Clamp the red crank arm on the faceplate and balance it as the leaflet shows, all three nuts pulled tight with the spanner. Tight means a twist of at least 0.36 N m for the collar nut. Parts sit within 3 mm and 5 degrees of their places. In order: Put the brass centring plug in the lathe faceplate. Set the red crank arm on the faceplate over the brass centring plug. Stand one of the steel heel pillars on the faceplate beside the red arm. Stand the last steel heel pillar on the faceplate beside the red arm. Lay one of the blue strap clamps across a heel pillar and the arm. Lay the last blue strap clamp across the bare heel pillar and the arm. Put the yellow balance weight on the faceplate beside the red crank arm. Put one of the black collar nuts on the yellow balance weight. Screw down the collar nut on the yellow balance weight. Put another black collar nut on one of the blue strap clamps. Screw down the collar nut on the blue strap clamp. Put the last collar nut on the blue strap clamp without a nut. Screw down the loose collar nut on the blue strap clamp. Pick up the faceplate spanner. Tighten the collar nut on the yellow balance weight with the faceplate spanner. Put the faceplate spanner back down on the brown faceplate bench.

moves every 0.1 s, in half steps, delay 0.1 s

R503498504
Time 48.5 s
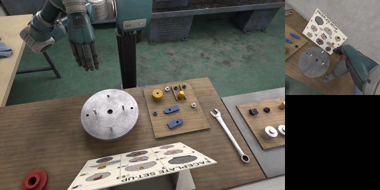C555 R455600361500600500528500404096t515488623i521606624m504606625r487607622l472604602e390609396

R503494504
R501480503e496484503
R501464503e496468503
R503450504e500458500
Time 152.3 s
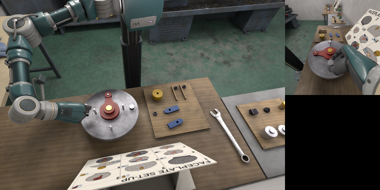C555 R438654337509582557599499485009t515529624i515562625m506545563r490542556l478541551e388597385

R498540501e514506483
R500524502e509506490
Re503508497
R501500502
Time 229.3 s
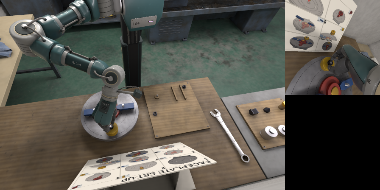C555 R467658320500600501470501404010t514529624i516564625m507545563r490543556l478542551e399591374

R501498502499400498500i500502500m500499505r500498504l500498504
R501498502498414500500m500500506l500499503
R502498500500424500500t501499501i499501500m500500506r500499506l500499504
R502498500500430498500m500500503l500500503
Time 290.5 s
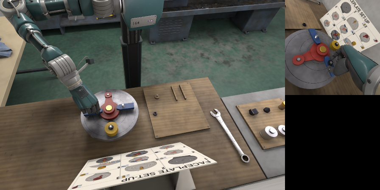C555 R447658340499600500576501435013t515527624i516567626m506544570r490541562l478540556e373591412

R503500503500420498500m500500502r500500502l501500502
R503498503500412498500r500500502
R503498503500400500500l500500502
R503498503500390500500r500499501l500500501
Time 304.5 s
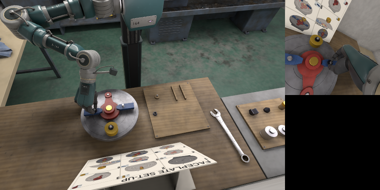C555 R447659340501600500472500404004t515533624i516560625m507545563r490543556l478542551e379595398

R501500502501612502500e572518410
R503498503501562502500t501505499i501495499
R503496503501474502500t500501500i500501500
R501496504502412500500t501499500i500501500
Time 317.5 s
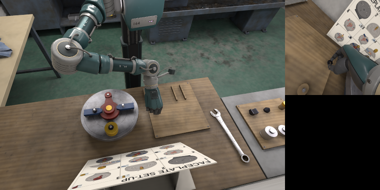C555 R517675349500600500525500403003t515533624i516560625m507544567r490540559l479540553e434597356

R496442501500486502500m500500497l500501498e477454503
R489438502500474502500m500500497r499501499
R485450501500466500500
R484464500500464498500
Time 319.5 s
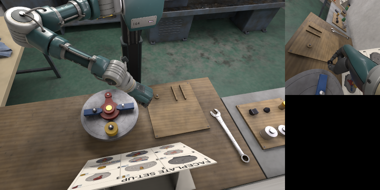C555 R501656348500600500600500497004t515533624i516560625m507545562r490542556l478542551e404580371

R485494503500460502500
R485494503500462502500
R485494501500462500500t502511497r500501499
R486494499500462500500e508506494
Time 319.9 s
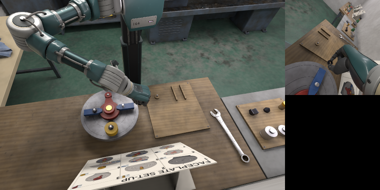C555 R497655348500600500597501526004t515533624i516560625m507545562r490542556l478542551e403584371

R485494501500462500500e510504492
R485494501500460500500e510504492
R483494502500460502500
R485494501500462502500
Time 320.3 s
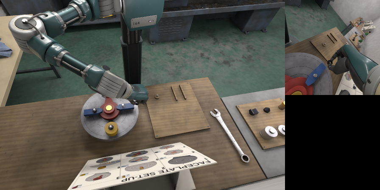C555 R493653347500600499583500556004t516533624i516560625m507545562r490543556l478542551e406586369

R485494501500462500500
R485494501500462500500
R485494501500462502500
R485494503500462502500e519498488
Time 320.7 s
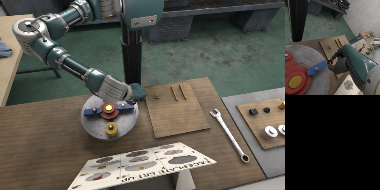C555 R490652347500600499564500577004t516533624i516560625m507545562r490543556l478542551e409587366

R485494503500462500500e519492490
R485494503500462500500
R485494503500462502500
R485492501500462502500
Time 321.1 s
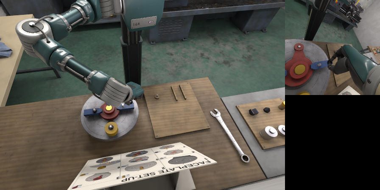C555 R487651347501600499542500591004t516533624i516560625m507545562r490543556l478542551e412586365

R484494500500462502500
R485494501500462500500
R485494501500462500500e516496491
R485494503500462502500e516484493
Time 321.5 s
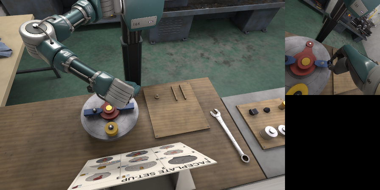C555 R483650347501600499514500599004t516533624i516560625m507545562r490543556l478542551e416586363

R485496503500462502500e516486493
R485500503500462500500e514492495
R487510501500470500500
R493522503500480502500
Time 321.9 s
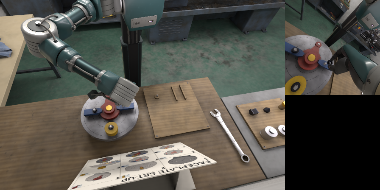C555 R479650346501600500486501599004t516533624i516560625m507545562r490543556l478542551e419583362

R497522503500490502500
hold
R501502502
hold
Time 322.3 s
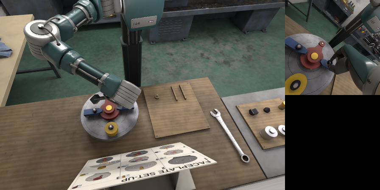C555 R479654346500600500480500598004t516533624i516560625m507545562r490543556l478542551e420585361

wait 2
R500506502501500494500
R499512504504500491500
R499514504
R501512502502500499500
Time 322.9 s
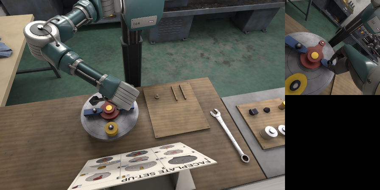C555 R478655347504600501480500598004t516533624i516560625m507545562r490543556l478542551e419586362

R503512503
R501510504
R501506504
hold
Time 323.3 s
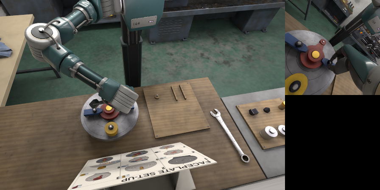C555 R479657346505600502480499598004t516533624i516560625m507545562r490543556l478542551e419588361

hold
R501502502497510505500
R500502502496524509500
R500500502498558508500e474496513
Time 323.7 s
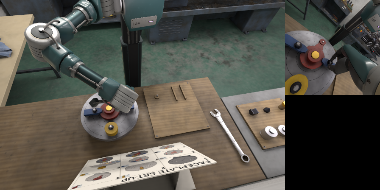C555 R478658346502600500488500599004t515533624i516560625m507545562r490543556l478542551e419588362

R500500502499590504500
R500500502500604500500
R500500502500606500500e421504549
R500500502500608500500
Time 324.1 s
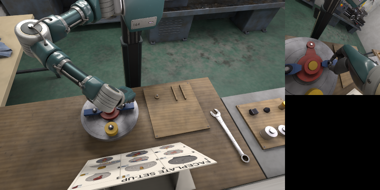C555 R478658346500600500547500588004t515533624i516560625m507545562r490543556l478542551e409588367

R501500502498608500500e424498560
R500500502499608498500
R500500502499606498500
R500500502500592498500e453494553
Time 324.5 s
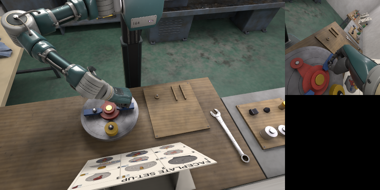C555 R478658346499600500596501528004t515534624i516560625m507545562r490543556l478542551e394587379

R501502504500578500500
R501502502500574500500
R501500504498570500500
R501500504498568500500
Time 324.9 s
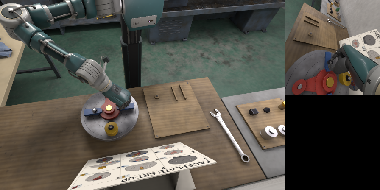C555 R478658346499600500595501470004t515534624i516560625m507545562r490543556l478542551e386586387

R501502504500568500500
R501502504500570500500
R501500502500574500500
R503500503498578500500
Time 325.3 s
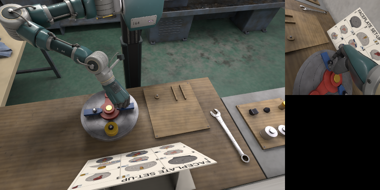C555 R478658346500600501569501427004t515534624i516561625m507545562r490543556l478542551e385587389

R503502503498590500500
R501500502500602500500e563498433
R503500503500606500500t503512496i501490497
R504500501500606502500
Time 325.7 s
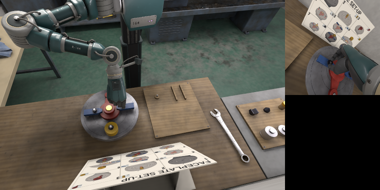C555 R478658346501600501497501400004t515533624i516560625m507545562r490543556l478542551e398588375

R502500500500608502500e596510432
R501500502500592502500t503509497i501493498
R501498502499516504500t501503499i500498499
R501498502500436502500t500499500i500501500e449488533
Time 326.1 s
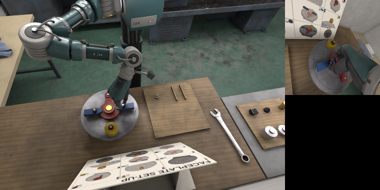C555 R479658346500600500448500414005t514533624i516561625m507545562r490543556l478542551e411590365

R499498504500398500500i500501500
R499498504500390500500t500499500i500502500
R501498502498390500500t500498500i500502500e411496584
R503498503498392500500t500497500i500503500
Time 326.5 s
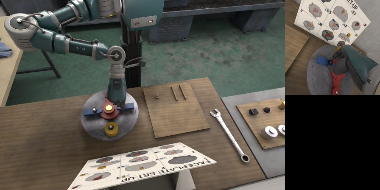C555 R478658346499600501514501401008t515530624i515563625m507545562r490543556l478542551e397589376

R503498503500406498500e449492562
R501498502500420498500t500497500m500499505r500498504l501498502
R502496500500428498500i500501500m500498507l500499503
R502498500500432498500i500501500m500498508r500498507l501498506
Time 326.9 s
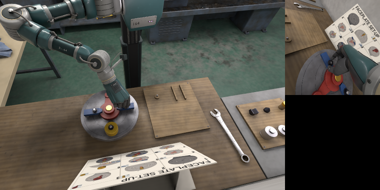C555 R478658347499600500573501431013t515527624i515566625m507544565r490542558l478541552e386587388

R501498502500434498500m499500507
R500498502499434498500r500500504l500500503
R502498500498432500500m500500502r500500502l500500502e512510484
R501500502500426500500m500500502r500500502l500500502e516526477
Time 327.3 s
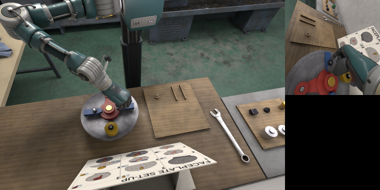C555 R478657346500600500597500474013t515527624i515567625m506543573r490541564l478540558e385586388

R503500503500418500500r500500502
R503498503500408500500m500501501
R503498503500398500500
R503500505500390500500
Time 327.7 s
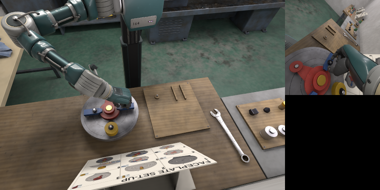C555 R478658346500600499589501546013t515527624i515567625m506543574r490541566l478539559e394591378

R501498504500388500500
R501498502500388502500
R501500502500388502500e585498444
R501502504500388502500t501504500i500496500
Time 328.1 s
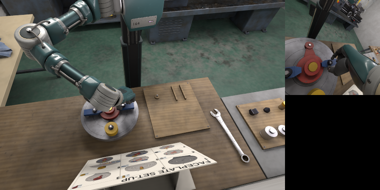C555 R479658346501600500526500597014t515527624i515567625m507544574r490541566l478539559e411592366

R500500502499388504500e577488462
R500500502499416504500t500504500i500496500
R500500502499462504500t500503500i500495500
Rt500503500i500495500
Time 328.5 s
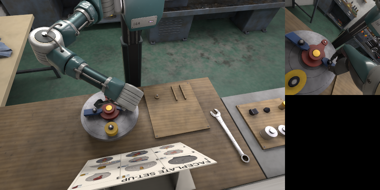C555 R479658346501600501469500595008t515531624i515564625m507544574r490541566l478539559e421591360

R498500501498498501500t500503500i500501500
Rt500502499i500497499
Rt501506498i501492497m500500498r500500498l501500499
R501500502500528500500t502510497i502488496m500500497r500500497l501500497
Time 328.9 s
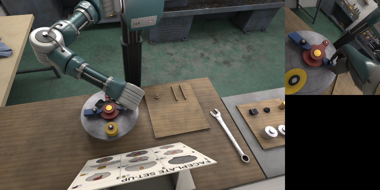C555 R478658346500600500467500595006t514532624i515562625m506544574r490541566l478539559e422591360

R501498502500568500500m500500497e461502516
R500498500500594500500m500500497r500500497l501500497
R500498502500600500500m500500497r500500497
R500498502498602500500m500500497l500500498e426502542
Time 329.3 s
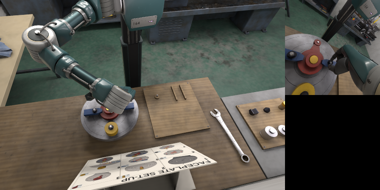C555 R478658346500600500527500596004t514533624i516561625m507544570r490540561l479539556e411592365

R501500502498602500500m500500497r500500497l500500498
R501500502499602498500
R500500502500602498500i501490497m500500497r500501497l500501498e429496557
R500500502500600500500
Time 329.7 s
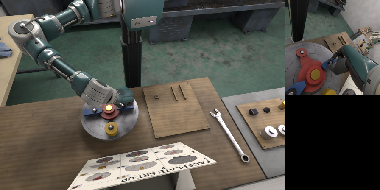C555 R478658346500600500586500551004t515533624i516561625m507544567r490540559l479540553e396591377

R500500502498600500500m500500497l500501498
R499500504498592500500t502509497m500500497r499501499
R501500504499580498500
R501500504498572500500
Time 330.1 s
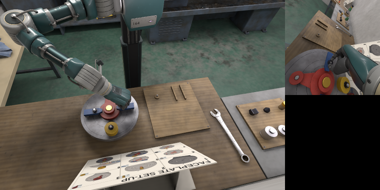C555 R478658346499600500600501493004t515533624i515561625m507544563r490542557l479541551e388591385

R501500504500570500500m500501499r500501499l500501499
R501500504500568500500
R501500504500568500500
R501500504500572502500
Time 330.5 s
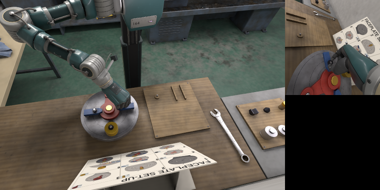C555 R478658346500600501583500444004t515533623i516561625m507545562r490542556l478542551e384591390

R501500504498576501500
R503500503498582501500e527504463
R503500503500592500500
R503500503500598502500
